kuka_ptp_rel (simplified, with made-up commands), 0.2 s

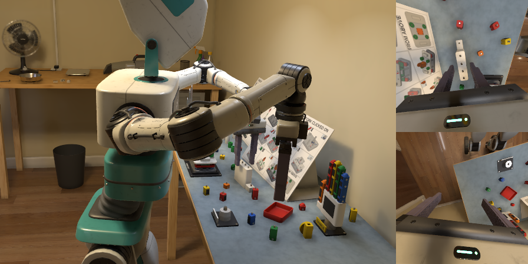R joints 119 55 -97 102 -70 103 -121, 430 -281 1117, 0 0 -100, 19 98 0, 128. L joints 99 62 -102 119 -88 84 -11, 393 267 942, 0 0 -100, -93 -38 0, 50. Torso joints 384. Base. Camera 242 -1217 1553, -2 95 -32, 100 4 5

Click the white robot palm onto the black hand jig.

L: PTP_REL {A1 -2.00, A2 -0.16, A3 -0.86, A4 -0.24, A5 -2.06, A6 -1.86, A7 0.11}
